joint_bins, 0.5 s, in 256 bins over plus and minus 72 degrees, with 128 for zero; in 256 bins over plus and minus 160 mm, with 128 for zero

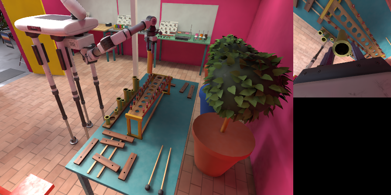R joints 28 120 -78 76 -62 107 -1, 746 145 503, -1 1 -100, 83 -56 -1, 54. Torso joints 660. Base. Camera 1175 -1061 933, -29 76 -58, 93 36 1

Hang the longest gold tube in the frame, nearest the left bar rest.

93 121 112 97 118 125 125 95 128 128 128 128
